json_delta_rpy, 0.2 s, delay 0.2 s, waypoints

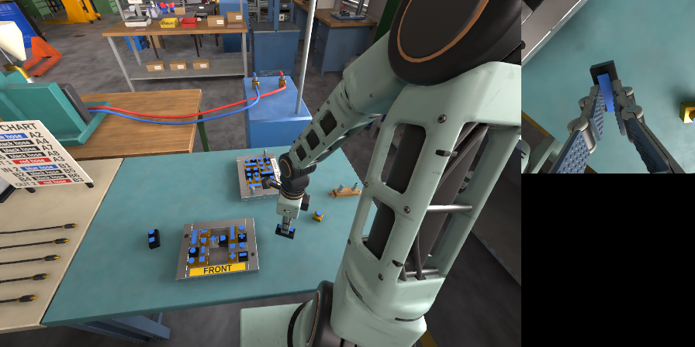R 341 15 90, -1 0 -100, 92 -40 -1, 12. Base. Camera 1 127 702, 69 -6 -72, -8 -100 0

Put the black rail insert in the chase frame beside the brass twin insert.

{"arm": {"position": {"x": -22.1, "y": 104.1, "z": 23.2}, "rotation": {"roll": -0.8, "pitch": -0.3, "yaw": -27.9}, "grip": 0.00}, "base": {"forward": -0.5, "left": 0.5, "turn_left": 0.0}}
